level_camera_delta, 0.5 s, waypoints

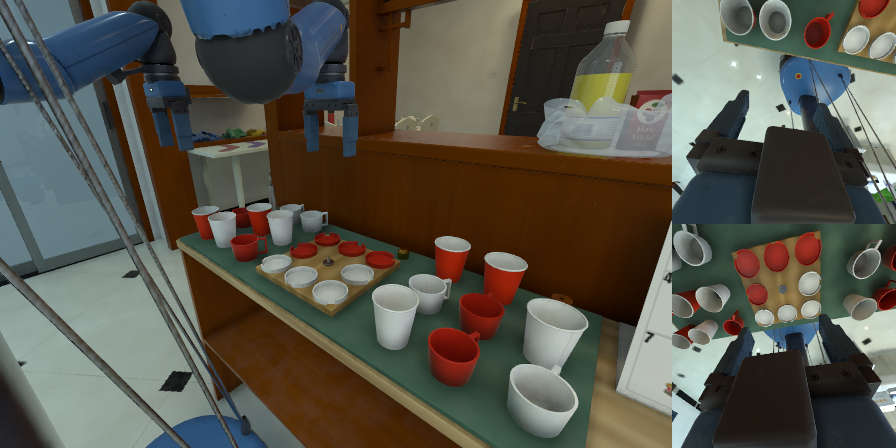R -13 93 640, 0 100 0, 74 0 -67, 94. L -358 84 689, 0 100 0, 74 0 -67, 94. Base. Camera 393, -1 38 92, 100 2 0

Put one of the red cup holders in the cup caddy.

R649500379500537499496 L586512516504497497496 B500500500
